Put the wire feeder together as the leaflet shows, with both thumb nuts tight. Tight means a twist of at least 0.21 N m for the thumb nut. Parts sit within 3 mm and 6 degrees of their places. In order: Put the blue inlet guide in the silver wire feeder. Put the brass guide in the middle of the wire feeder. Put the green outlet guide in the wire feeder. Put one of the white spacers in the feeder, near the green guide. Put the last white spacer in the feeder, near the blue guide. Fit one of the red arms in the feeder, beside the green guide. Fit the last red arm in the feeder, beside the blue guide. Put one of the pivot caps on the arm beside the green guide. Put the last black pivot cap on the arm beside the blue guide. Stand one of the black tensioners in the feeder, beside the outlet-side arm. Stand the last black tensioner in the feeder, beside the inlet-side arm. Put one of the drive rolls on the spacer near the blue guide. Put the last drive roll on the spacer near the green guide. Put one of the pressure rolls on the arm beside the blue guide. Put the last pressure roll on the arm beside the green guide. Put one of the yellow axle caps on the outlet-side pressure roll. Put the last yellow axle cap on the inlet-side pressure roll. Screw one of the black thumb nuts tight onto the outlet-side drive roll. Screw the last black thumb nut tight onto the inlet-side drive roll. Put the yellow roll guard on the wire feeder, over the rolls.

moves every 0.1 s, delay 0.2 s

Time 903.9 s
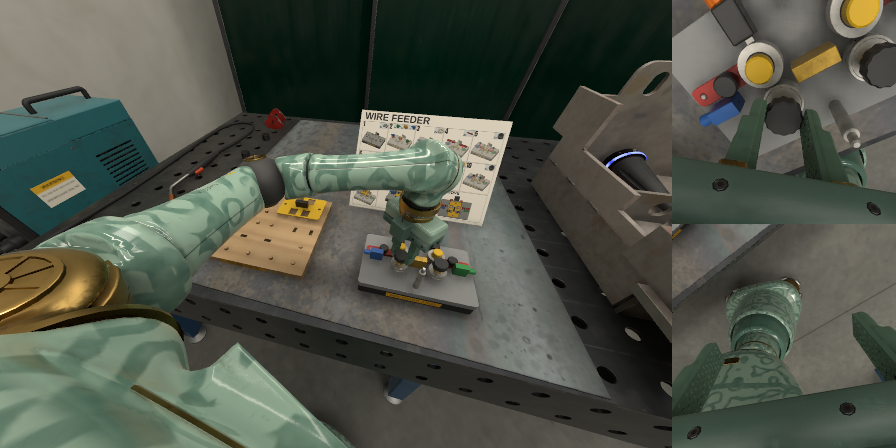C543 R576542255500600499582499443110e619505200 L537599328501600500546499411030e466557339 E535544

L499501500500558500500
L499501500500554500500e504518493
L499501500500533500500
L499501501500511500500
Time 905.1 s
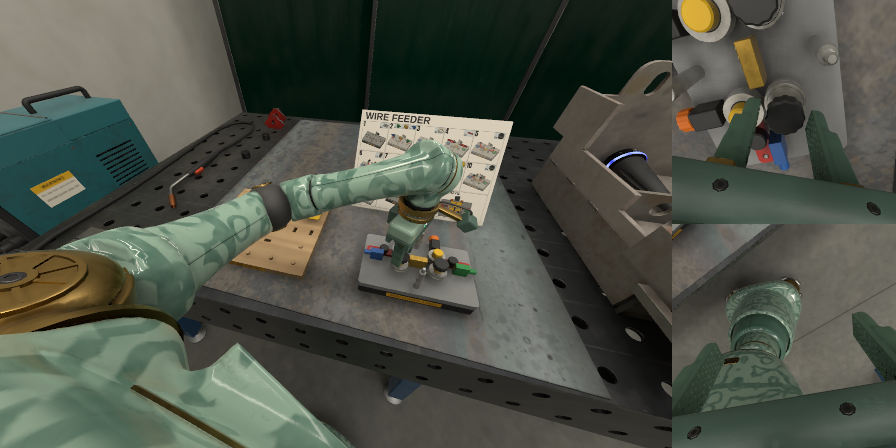C543 R576542255500600499582499443110e619505200 L537599328501600500435500424040e468567335 E535544

L499499500500453500500
L499499500499444500500e496485506
L500499500499443500500
L500499499500442500500
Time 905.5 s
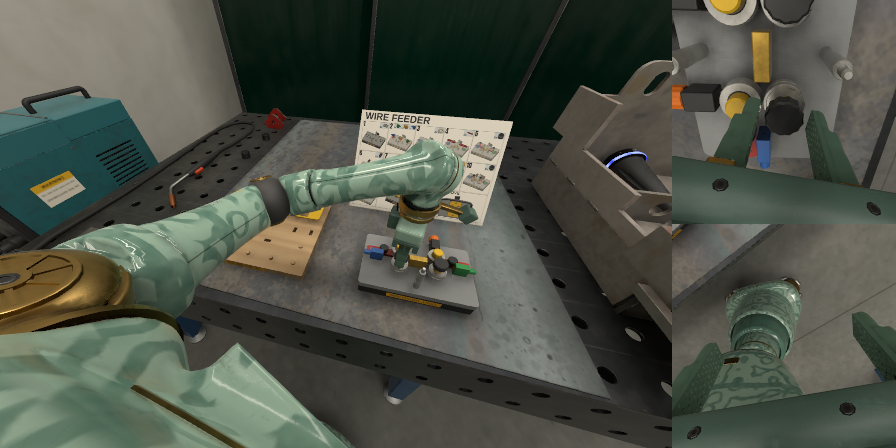C543 R576542255500600499582499443110e619505200 L537599328501600500457500410040e467563337 E535544

L500500499500442500500
L499499500500442500500
L499499500500442500500e497487504
L500499499500443499500
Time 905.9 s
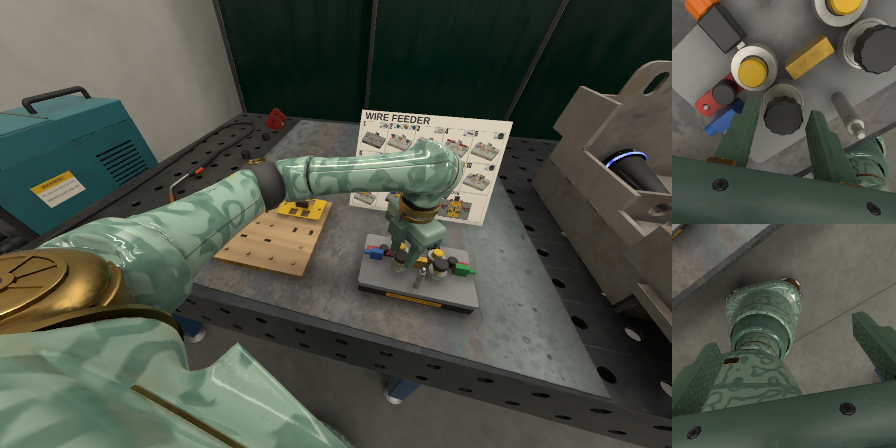C543 R576542255500600499582499443110e619505200 L537599328501600499552499415040e466556339 E535544

L500499500500443500500
L500499500499442500500
L500499499499442500500
L499499499500442500500
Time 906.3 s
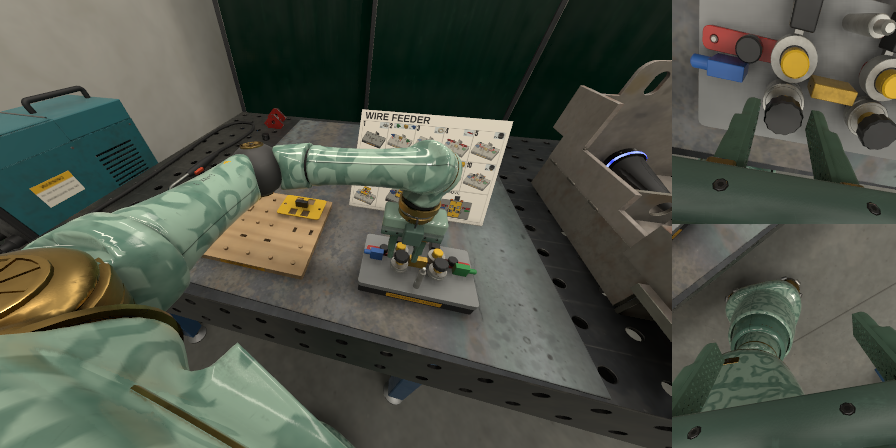C543 R576542255500600499582499443110e619505200 L537599328501600500599499486040e465549341 E535544

L499499500500443500500
L500499500499443500500
L500499500499442500500e501488500
L500499499500442500500
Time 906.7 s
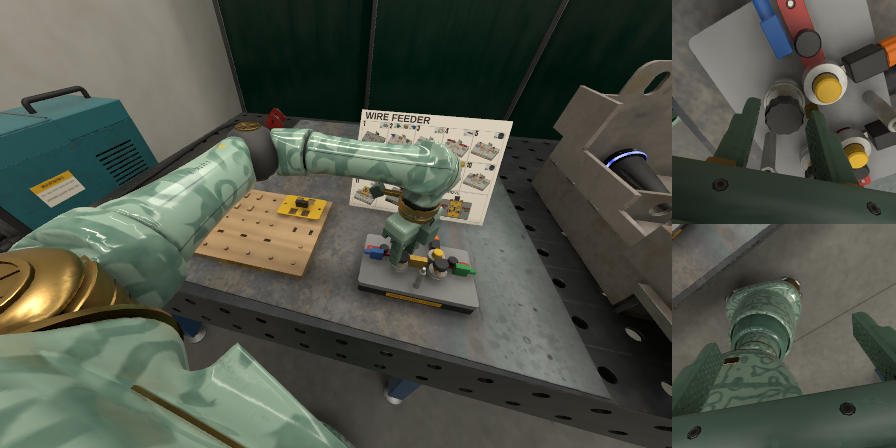C543 R576542255500600499582499443110e619505200 L537599328501600500573500568040e465542341 E535544

L500500499500443500500
L500499499499443500500
L500499500499442500500
L499499500500442500500
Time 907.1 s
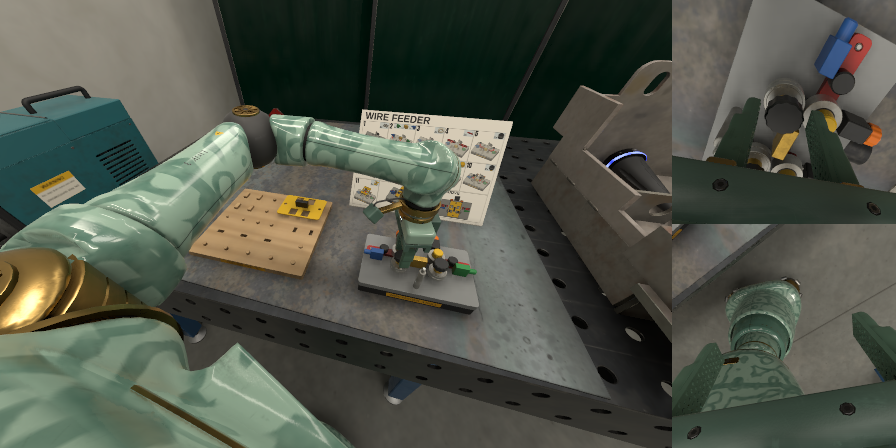C543 R576542255500600499582499443110e619505200 L537599328501600500494500600040e465536341 E535544

L499499500500442500500
L500499499499442500500
L500499499499442500500
L500499499500443500500
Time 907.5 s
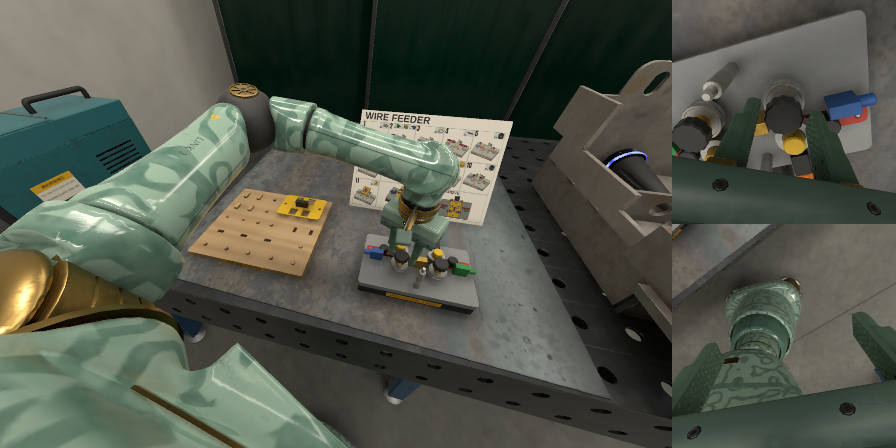C543 R576542255500600499582499443110e619505200 L537599328501600500418501558040e466528340 E535544

L500499500500447500494
L499499500500467500500
L499500499500489500494
hold
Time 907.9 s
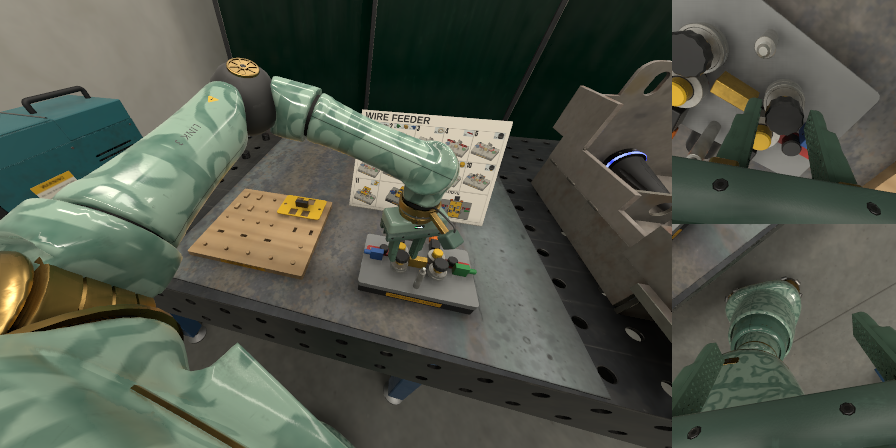C543 R576542255500600499582499443110e619505200 L537599328501600500403501476034e468521339 E535544

L500500499500500500494
hold
L500500500500504500500
L500500500500525500500
L500500500500547500500
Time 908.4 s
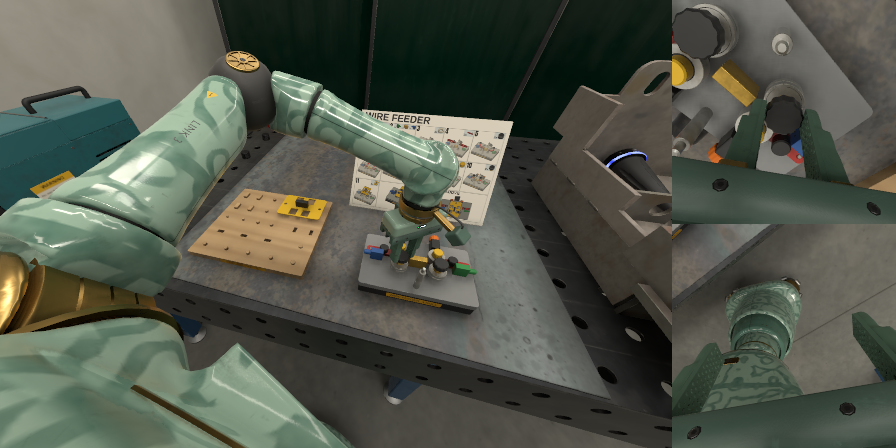C543 R576542255500600499582499443110e619505200 L537599328501600500406501466030e468520338 E535544

L500500500500556500500
L500500500500558500500
L500500500500558500500
L500500500500558500500
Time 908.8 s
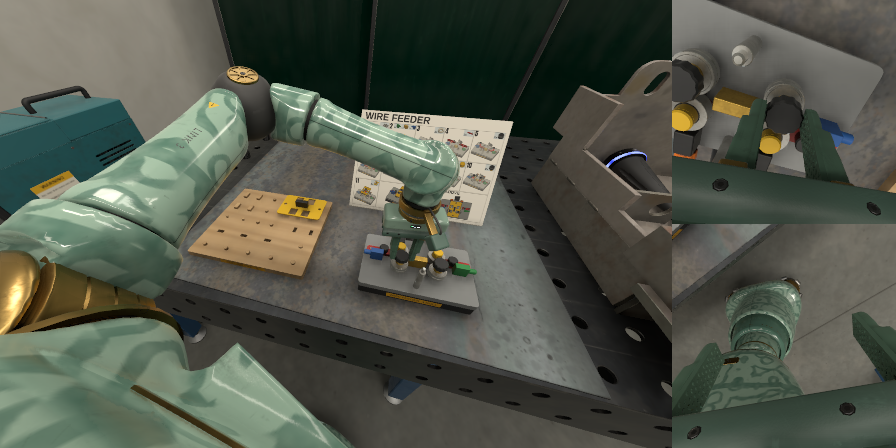C543 R576542255500600499582499443110e619505200 L537599328501600499403501524030e467525340 E535544

L500500500500558499500
L500500500500558499500
L500500500501558500500
L500500500501558500500
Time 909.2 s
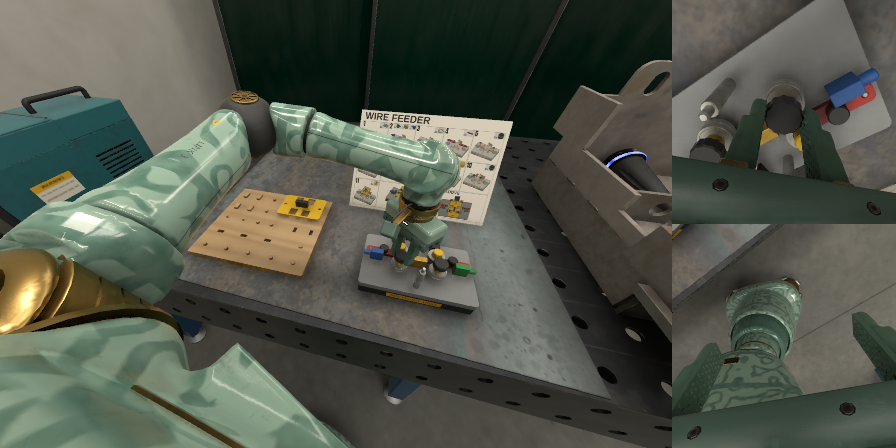C543 R576542255500600499582499443110e619505200 L537599328501600499458501591030e466532341 E535544

L500500500500557499500
L500500500500557499500
L500500500501558499500
L500500500501558500500
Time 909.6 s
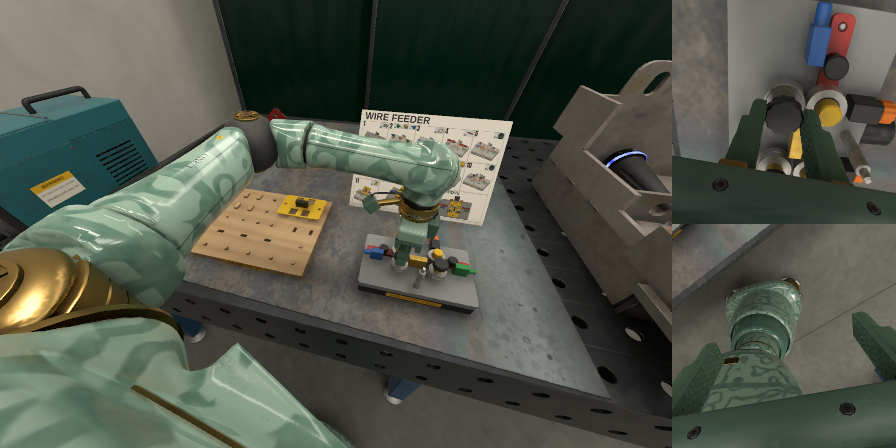C543 R576542255500600499582499443110e619505200 L537599328501600499543501590030e465539341 E535544

L500500500501558500500
L500500500501558499500e499519498
L500500500500558499500
L500500500500558499500
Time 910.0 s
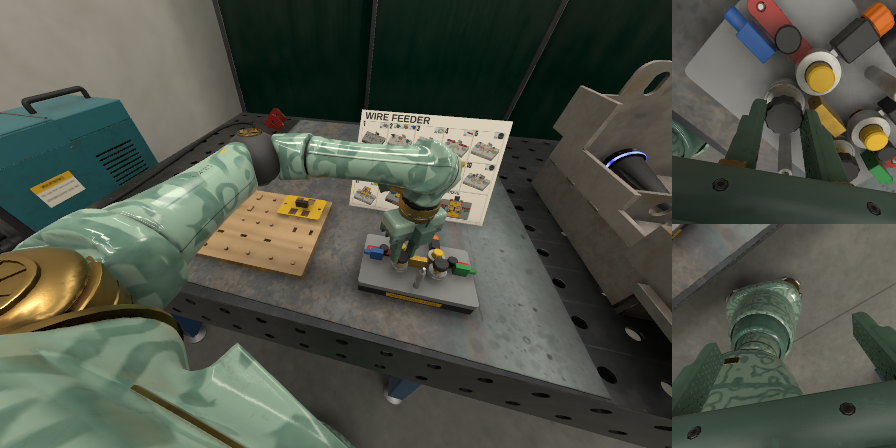C543 R576542255500600499582499443110e619505200 L537599328500600499594500534030e465546341 E535544

L500501500500558499500
L500501500500557499500
L500501500500557499500e501519495
L500501500500558499500
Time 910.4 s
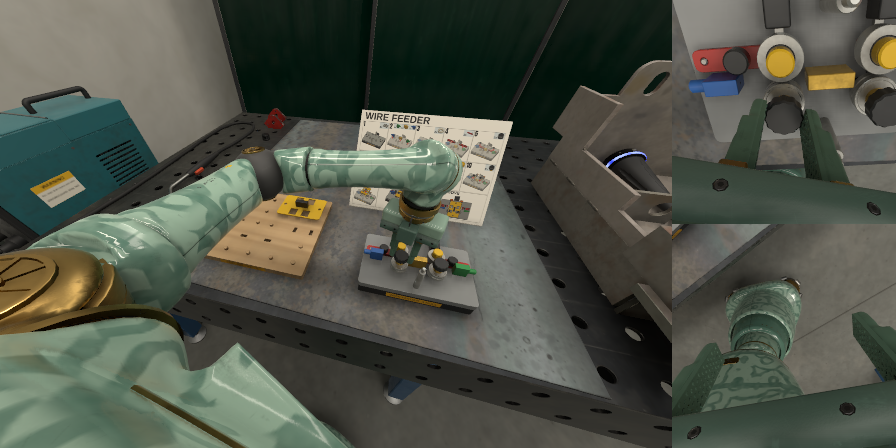C543 R576542255500600499582499443110e619505200 L537599328500600499579499439030e466553340 E535544

L500501500500558499500
L500501500500558499500
L500501500500558500500e504520493
L500501500501554500500
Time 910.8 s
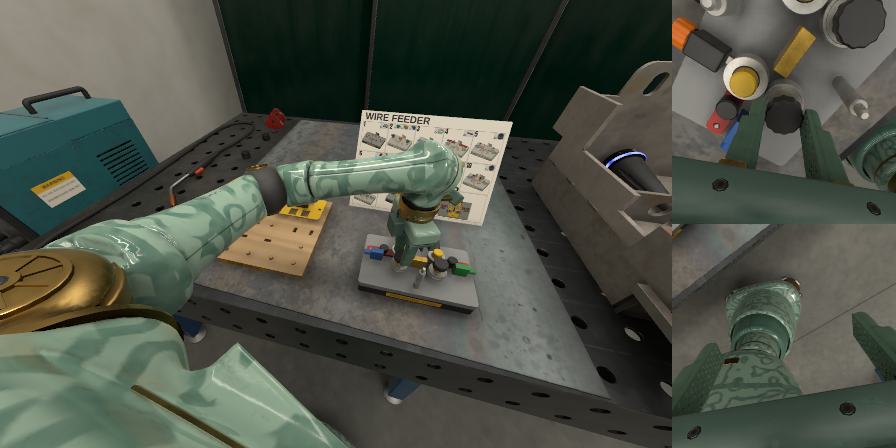C543 R576543255500600499582499443110e619505200 L537599328501600499504499400030e467560338 E535544

L500501500500533499500
L500501500500511499500
hold
hold
